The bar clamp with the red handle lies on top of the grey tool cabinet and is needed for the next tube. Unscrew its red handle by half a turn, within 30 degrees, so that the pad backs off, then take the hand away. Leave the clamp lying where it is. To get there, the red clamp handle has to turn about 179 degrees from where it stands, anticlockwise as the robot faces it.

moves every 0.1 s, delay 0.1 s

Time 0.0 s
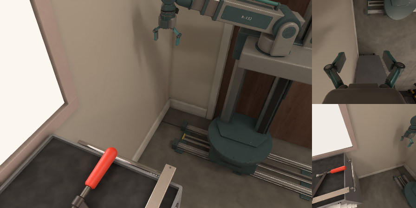C544 R515658518500600500591500459096e539606518

hold
R499500498499501501500
R499500494498503502500
R497499487495506503500
R495499479491510505496
R492499470487515507500
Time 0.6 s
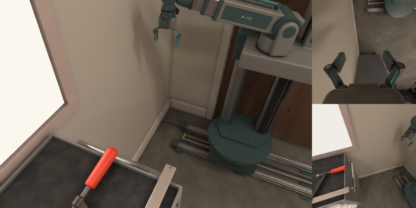C544 R514657516498600497590501456095e540606517

R490499462483519508500
R488498454479523508500
R486498449475525506495
R485498445472527503500
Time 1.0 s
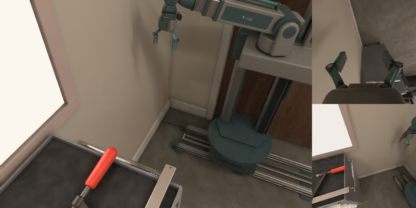C544 R511657505488597481579498439091e543608515

R485498442470528500497
R485497440469529497500
R485497439468529494500
R484497439467528490500
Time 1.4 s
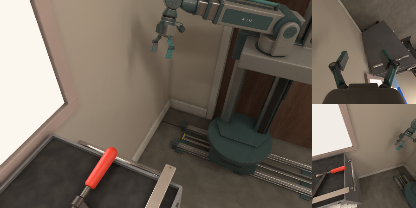C544 R506657487478588458557477422085e543612511

R484498438466527487496
R483498438466526484500
R483498437466526481497
R483498436466525478500
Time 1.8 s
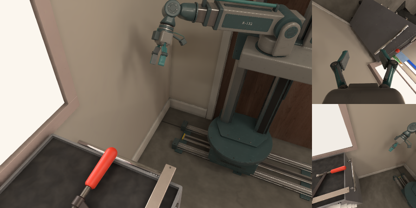C544 R501656468473572436529443423080e541619505

R482498436466524475500
R482499435466523473500
R482499435466522470495
R481500434466521468500
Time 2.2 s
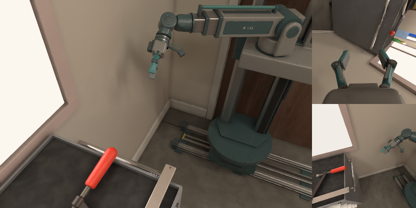C544 R496655448471554421492416446077e536627496

R481500434467519466497
R480501433467518464500
R480502432468517463500
R479502432468516461500
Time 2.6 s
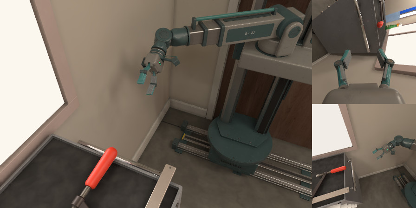C544 R490655427470535411453414482071e531636482

R479503432469515460500
R479503434470514460500
R479504436471513460500
R480504439474511462500
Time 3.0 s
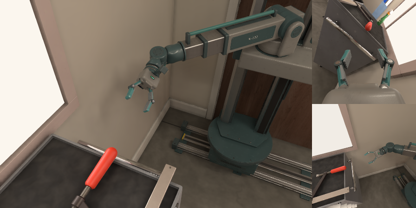C544 R484656406466518408421441517071e525644466

R481505444476509465500
R484504451479508470500
R486504459482507474500
R490503468486505480500
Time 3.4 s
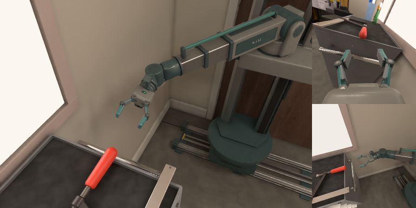C544 R478657389461508408409480536071e521650452

R492502477490503485500
R495501486494502491500
hold
hold
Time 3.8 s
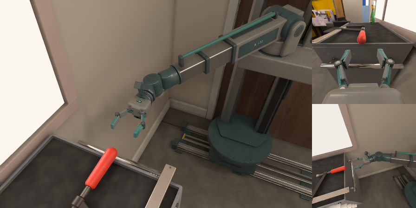C544 R475658382459504409409499541071e520651446

hold
hold
R498500493500500500503
R497500486500500500493
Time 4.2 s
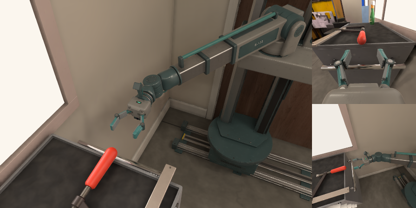C544 R475658381459504409409500541071e520652445

R495499477
R493499471500501500487
R491499467
R490500467500501500495
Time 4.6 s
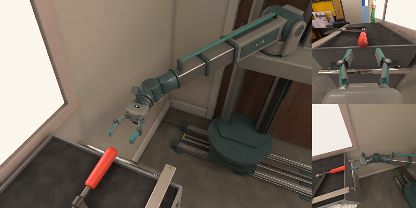C544 R473657374458504409409500542060e518651438

R489501469
R490501474
R492500480
R495500486
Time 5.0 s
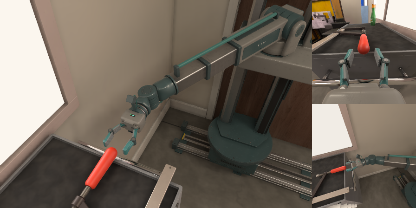C544 R470658365458504409409500542058e515652430

R497500492
R498500496500500500503
R499500499500500500503
R499500500500500500460
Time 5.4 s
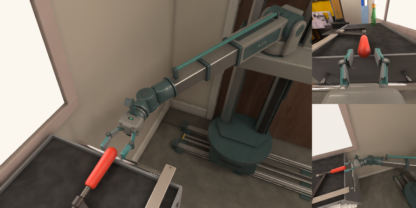C544 R469658363458504409409500542061e514652428

R500500500500500500460
R500500500500500500460
R500500500500500500460
R500500500500500500460
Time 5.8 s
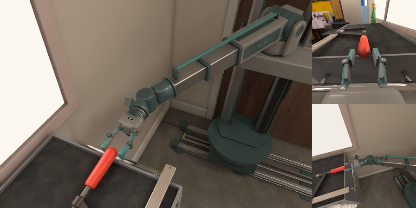C544 R469658363458504409409500542035e514652428

R500500500500500500465
hold
hold
R500500500503499506500
R500500500507499513500
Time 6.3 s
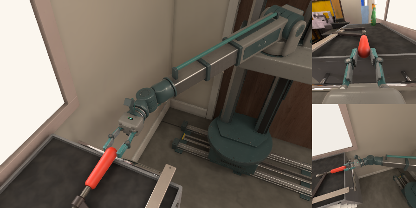C544 R469658363458504409409500542034e514652428

R500500500513499527500
R500500500519498539500
R500500500524498551500
R500501500527497559500
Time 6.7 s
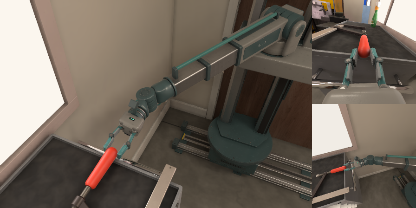C544 R469657363458505409413469539034e514651428

R500500500529497563500
R500501500530497566500
R500500500531497566500
R500500500532497567500
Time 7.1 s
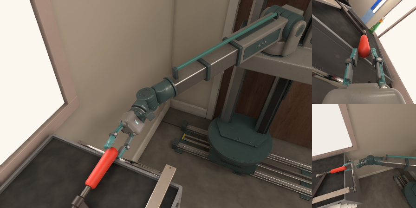C544 R469658363458504410454413518034e514652428

R499500500532497567500
R499500500532497567500
R500501500531497567500
R500500500531497567500
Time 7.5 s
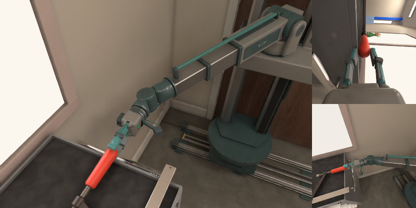C544 R469657363457504410523404485034e514652428

R500501500531497566500
R500500500530497564500
R500500500528497559500
R500501500525498553500
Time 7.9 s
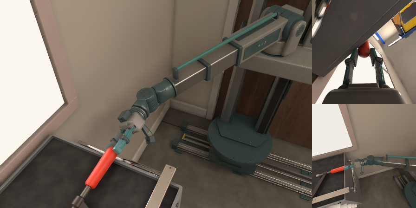C544 R470657363458504410577450462034e514652428

R500500500519498541500
R500501500514499530500
R499500499508499518500
hold
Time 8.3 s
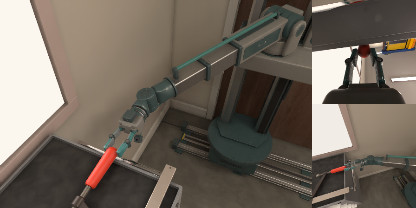C544 R470657363458504409590496458034e514652429

hold
hold
hold
hold
R500500499500500500517
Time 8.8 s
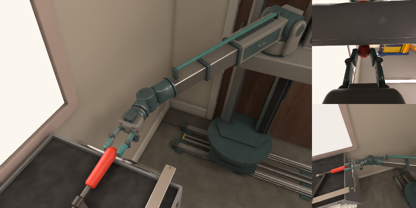C544 R469657363458503409591501458034e514652429

hold
hold
hold
R500500501
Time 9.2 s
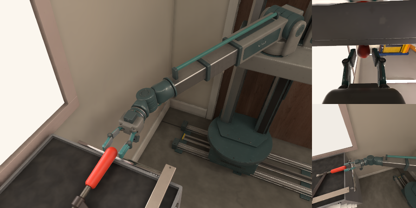C544 R469657363458503409591501458051e514652428

hold
R501500504500500500510
R504500508
R508500518500500500514
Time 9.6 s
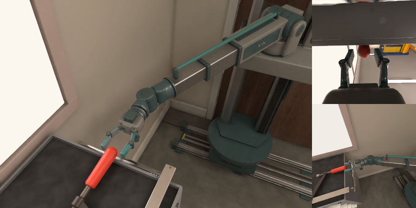C544 R470657364458503409591501458061e514652429

R514499529
R519498540500500500514
R523498548
R524498551
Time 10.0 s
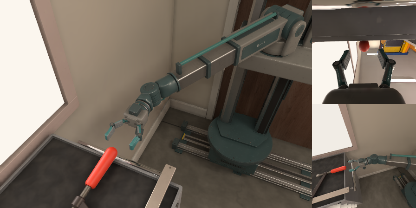C544 R475657374458503409591501458080e520652439

R524498551
R521498545
R517499537
R512499525
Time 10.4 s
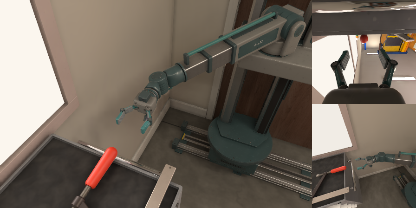C544 R481656389458503409591501458080e527651452

hold
R503500506
hold
hold
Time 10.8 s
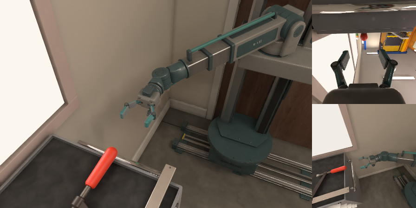C544 R483656392458503409591501458080e529651456

hold
hold
hold
hold
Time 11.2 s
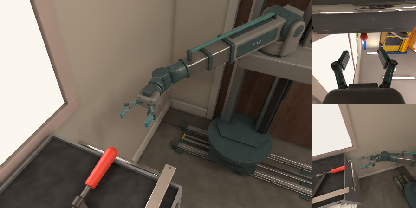C544 R483656393458503409591501458080e529651456

hold
hold
hold
hold
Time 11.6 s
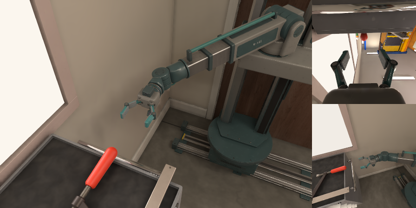C544 R483656393458503409591501458080e529651456

done
